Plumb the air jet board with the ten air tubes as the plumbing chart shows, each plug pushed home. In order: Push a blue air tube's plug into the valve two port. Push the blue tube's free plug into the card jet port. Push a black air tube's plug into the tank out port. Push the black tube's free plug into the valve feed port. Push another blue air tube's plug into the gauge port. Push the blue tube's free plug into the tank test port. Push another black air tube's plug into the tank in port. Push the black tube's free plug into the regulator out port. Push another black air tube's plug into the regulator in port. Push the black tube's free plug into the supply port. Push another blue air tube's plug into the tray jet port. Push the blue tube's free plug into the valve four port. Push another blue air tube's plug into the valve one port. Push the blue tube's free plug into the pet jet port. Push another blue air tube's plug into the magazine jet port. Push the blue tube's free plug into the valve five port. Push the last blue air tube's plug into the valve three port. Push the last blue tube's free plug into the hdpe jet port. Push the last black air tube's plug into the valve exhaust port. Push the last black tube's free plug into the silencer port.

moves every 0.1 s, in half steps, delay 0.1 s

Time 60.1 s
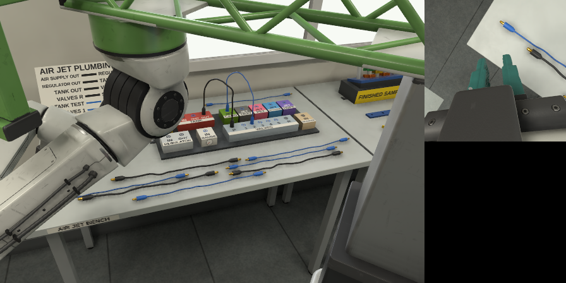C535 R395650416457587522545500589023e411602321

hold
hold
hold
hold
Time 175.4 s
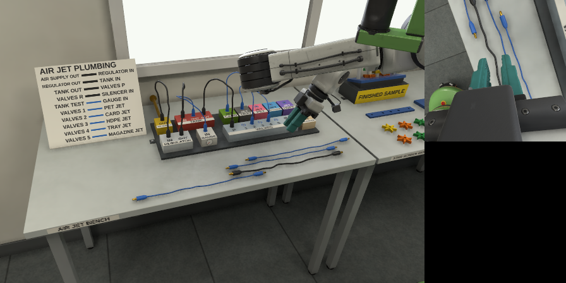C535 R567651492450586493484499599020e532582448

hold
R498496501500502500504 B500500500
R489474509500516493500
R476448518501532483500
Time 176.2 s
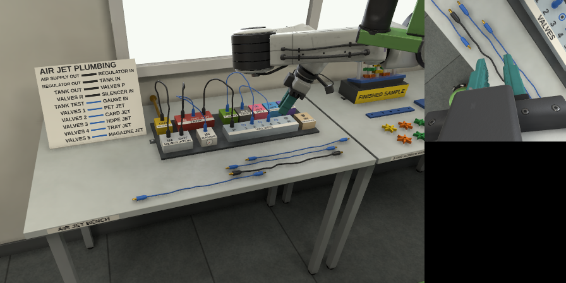C535 R558633499468595508526500597025e525560432

R449432551490558473500
R445442556487558475500
R438462558485560476500
R436482557482560478500
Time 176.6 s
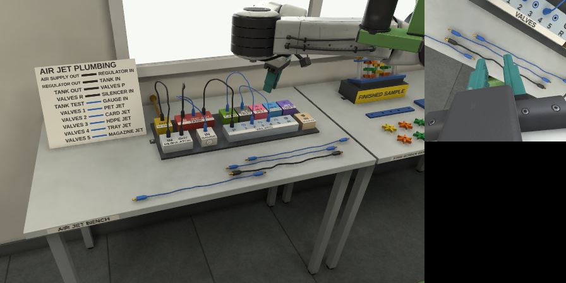C535 R547621511490599508563500578025e525552429

R437496535478560481500
R440500507478560483500e501498532
R447500477477558486500
R454500453475558490500
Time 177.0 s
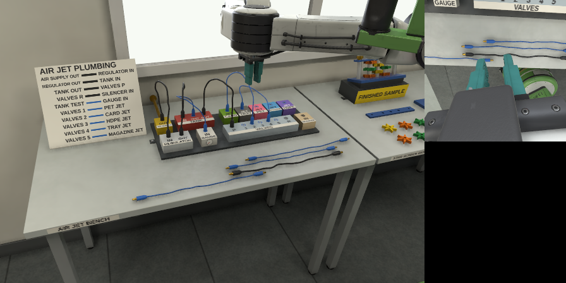C535 R534620513504600493590500545025e525552435

R462502436474560493500
R467506426472560494504e499484491
R474516424470558498500e500482496
R479528433471558502500e500488504
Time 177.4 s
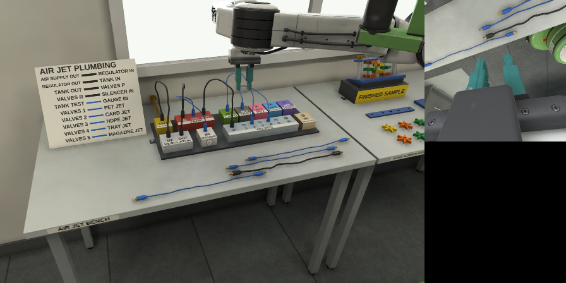C535 R527622498501596472600500503028e525550434

R485544443472558504500e501498513
R487554454473558505500e502502522
R494566464473558510500
R498578475474558512500
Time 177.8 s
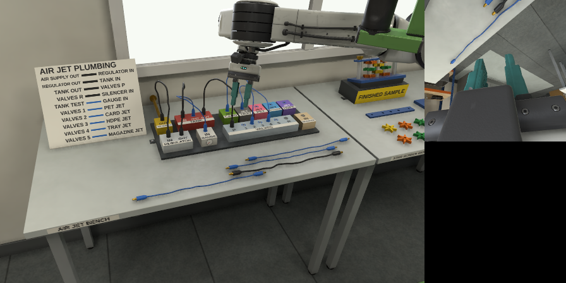C535 R525633488482588456592500461029e525550438

R504588483476558515500
R504592488478558518500
R508598490480558520500e517544565
R509604492482558521500e523550570
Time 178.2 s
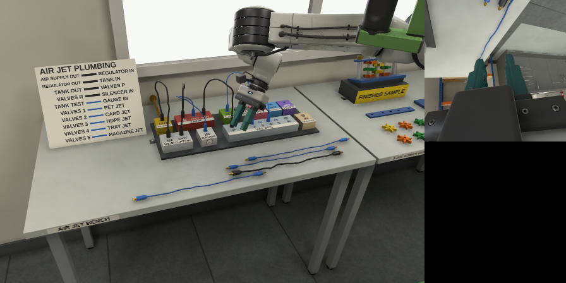C535 R525653485453576456568500427029e528559449

R509606492485556521500
R507604489488552522500e527582540
R501590487493540519500e522584512
R496570490496528512500e516572492
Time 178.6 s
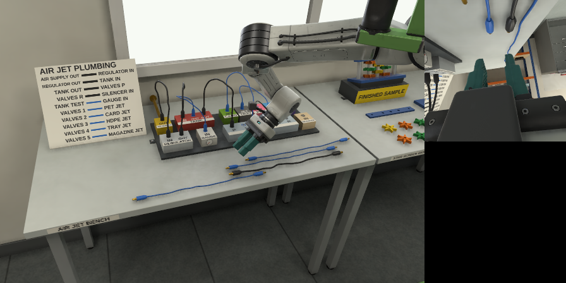C535 R526675482429564471537500407029e533574458

R497538495499514506500e509544487
R499514498e503516493
hold
hold
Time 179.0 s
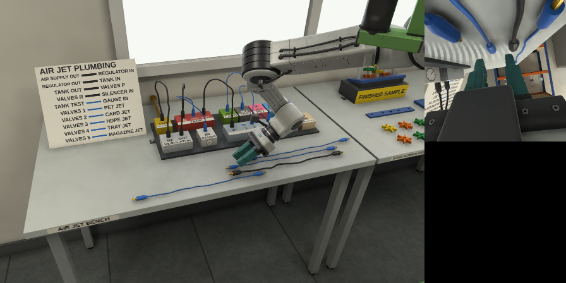C535 R526680482425562476531500405029e534580457

hold
R493510500500500500491e500516486
R486522500e503532475
R483526499
R486522500
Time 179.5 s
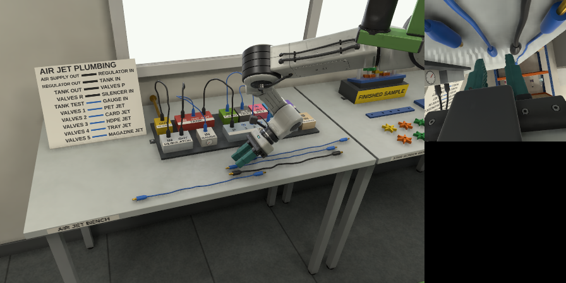C535 R524683482425562475532500405024e534584453

hold
R499504498500500500480
hold
hold
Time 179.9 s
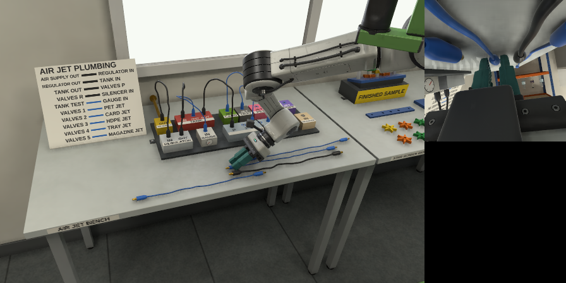C535 R522685482425562475531500405013e535585453

hold
R501496502502498499500
R500478504504492488500
R499458506508482476500
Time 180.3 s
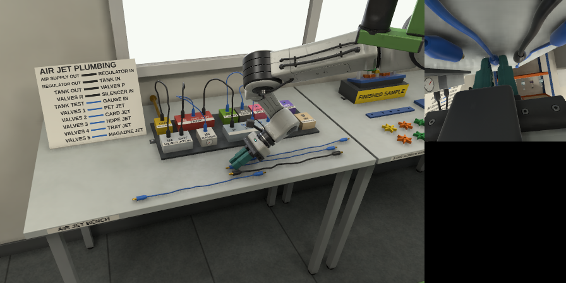C535 R523684482428564474534500406013e534583452

R496448505517474463500
R493450504522468456500
R491450508527464452500
R491454515529462453500
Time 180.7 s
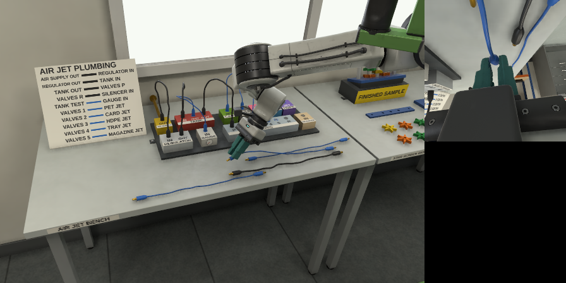C535 R521673484456585473554501416013e528574436

R495462527533464455500
R503468538537464458500
R511476555541464460500
R516482570542464462500e512538466
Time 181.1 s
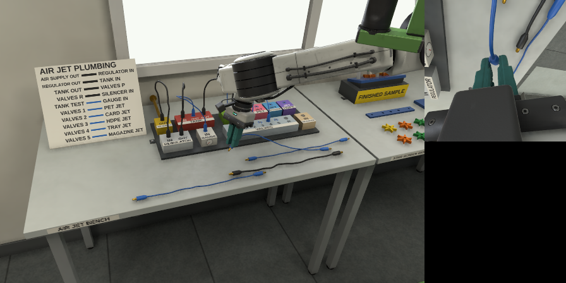C535 R522666491490599490574501433013e528576421

R522488588544464465500
R526492602546462468500
R532496610548462472500
R535498615549464476500e533574503
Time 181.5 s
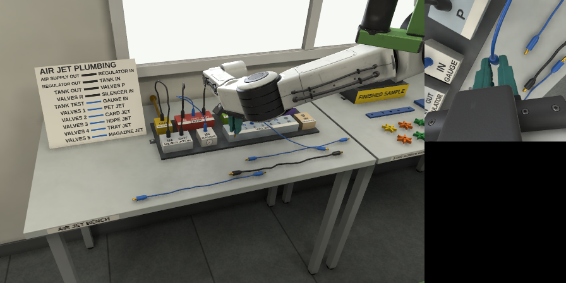C535 R527664512512597523589500455013e532589419

R539504615551464480500e538576504
R541510609550466482500e544580505
R534520583540474489500
R521528553525482494500
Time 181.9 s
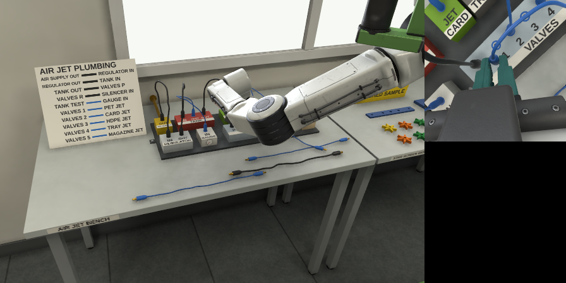C535 R534666533514582555597500477013e540604421

R512520526512490497500
hold
hold
hold
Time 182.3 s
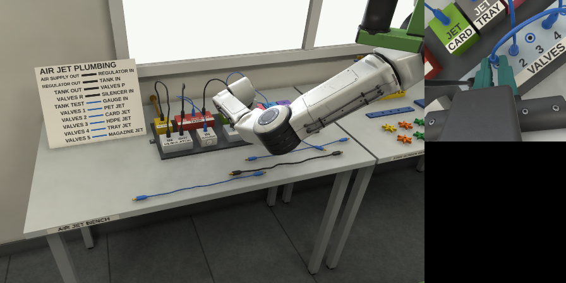C535 R535668537512579560598500481013e543608421

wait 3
R500502500501500502500
R499504498
R501506497
R499510498
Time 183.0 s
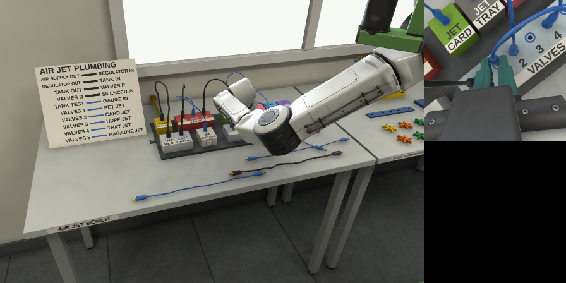C535 R535669536512579561598500481013e544608421

R500512500
R501512502
R501510502
R500512500
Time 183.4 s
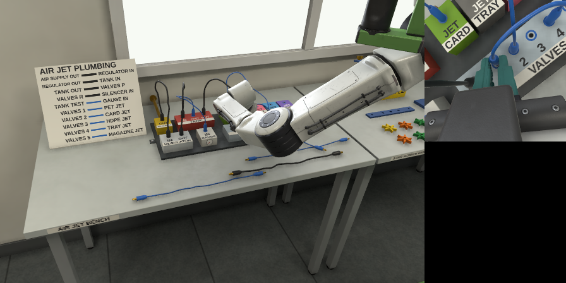C535 R535671536512578561598500481013e545609421

R500516500
R500518500
R500514500
R500516500
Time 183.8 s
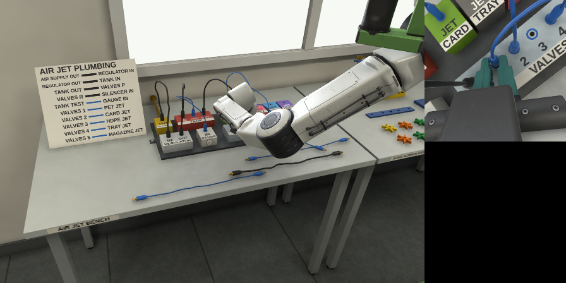C535 R535673536512578561598500481013e545610422

R501518502
R502520499
R502524499
R500500500
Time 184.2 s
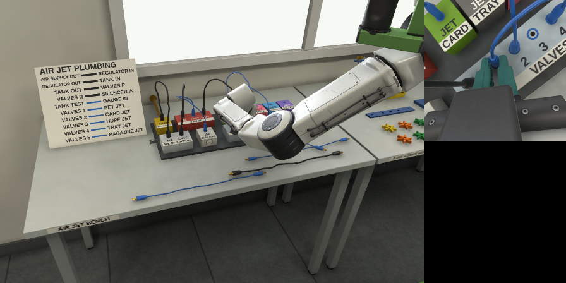C535 R535674536512577562598500481013e546612421

R500494500
R501492502500500500500
hold
hold
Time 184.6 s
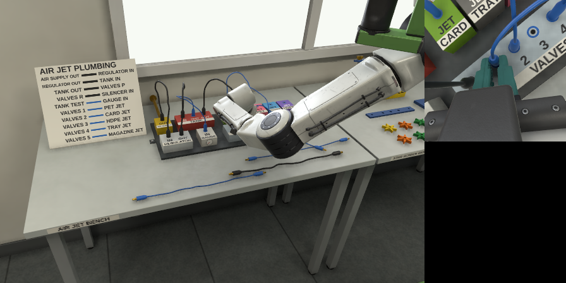C535 R535674536512579561598500481013e546611422

hold
R500492500500500500500
hold
hold
R500498500500500500500
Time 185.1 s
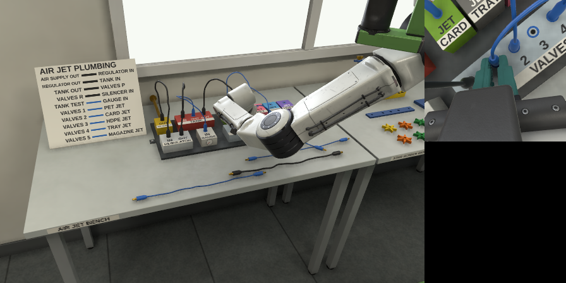C535 R535674536512579560598500481013e545610422

hold
hold
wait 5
R500498500500500500515
R500500500500500500508
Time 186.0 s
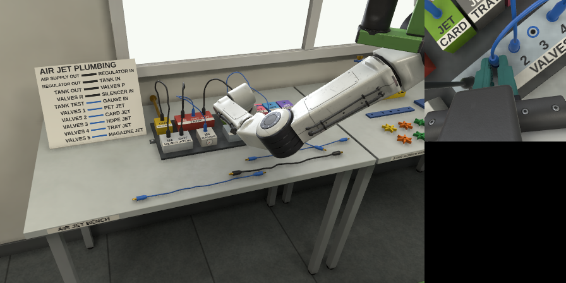C535 R535674536512579560598500481013e545610422

hold
hold
R502500499
R497488481503500501500
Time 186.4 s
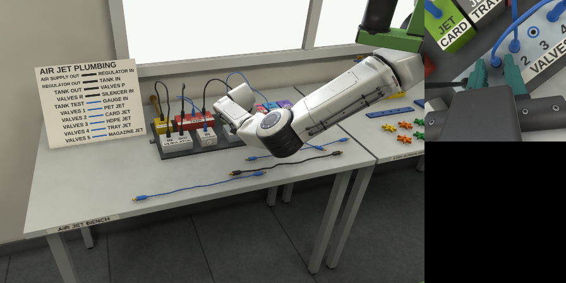C535 R535674536512579560598500481021e545610422

R491468451
R495452432494494502500
R508448431482484502500
R533464432469474503500
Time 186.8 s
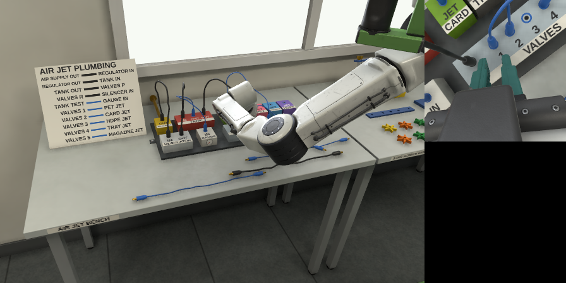C535 R535666524508582557599500486021e544606410

R555484434459464502503
R570498435454458498500e476468515
R572500431453456497504
R569502430451458493500
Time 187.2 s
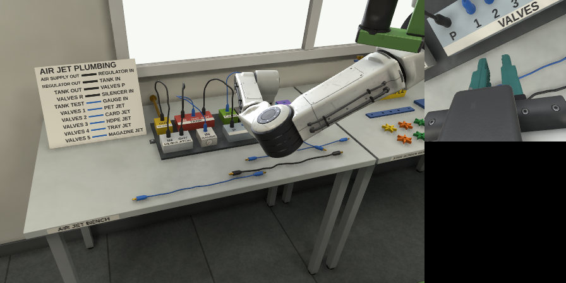C535 R548664510496595530599500514025e540600411

R570502435451458490500
R571502443453456485500
R573502451455456481500e505518553
R575506469456458478500
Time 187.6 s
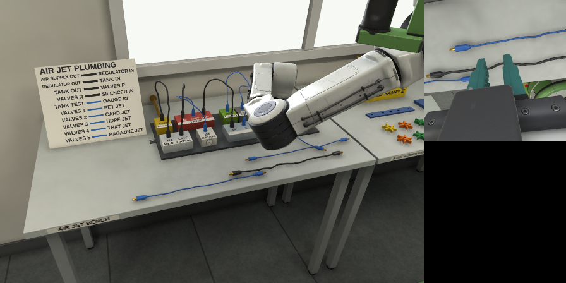C535 R562665499502600497590499544025e540602420

R578506489456458476503e517528568
R582508514459458472500e510512583
R584510539462458470504e514508593
R585510553467456466500e531526587
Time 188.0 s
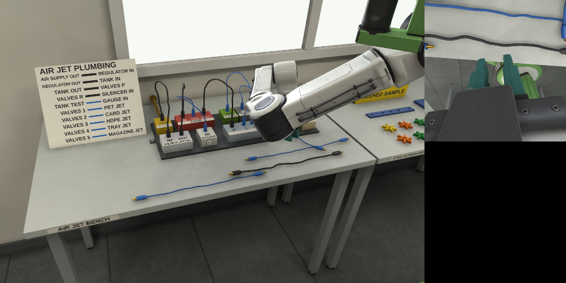C535 R579666501526593473572500569025e542606437

R589512555470456464504
R587518551474458462500
R585524548475458461500
R573530537481464467500
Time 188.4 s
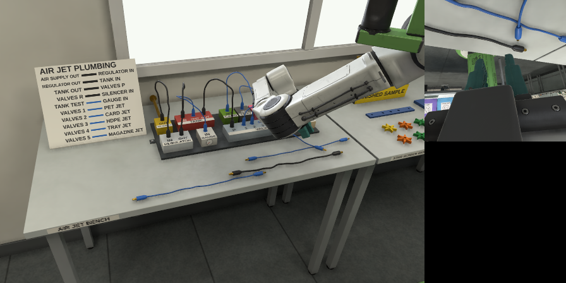C535 R597670512558575468548500588029e553616449

R558540525489474476500
R536534513496484486500
R517516504
hold
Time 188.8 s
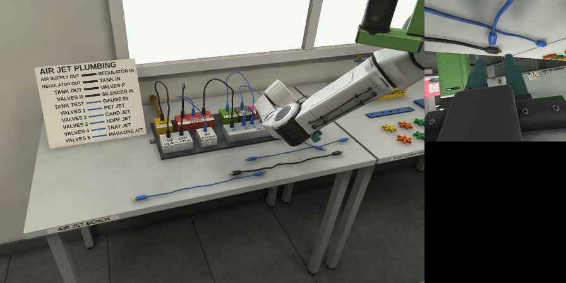C535 R605676515571565473536500593029e561622450

hold
hold
R500504500500500500503
R503518498499496498500
R506534494499492498500
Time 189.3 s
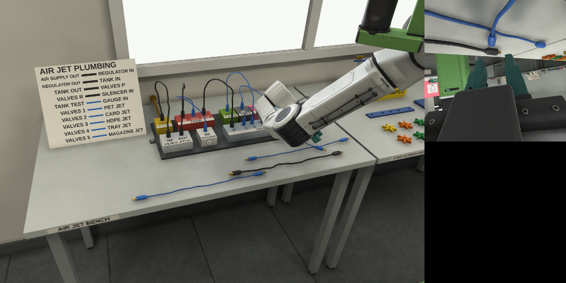C535 R605678515571565473535500594029e561622450

R506540494499494498500
R506536498499498498495e507504503
R504520500500500500500e502500506
R500506500
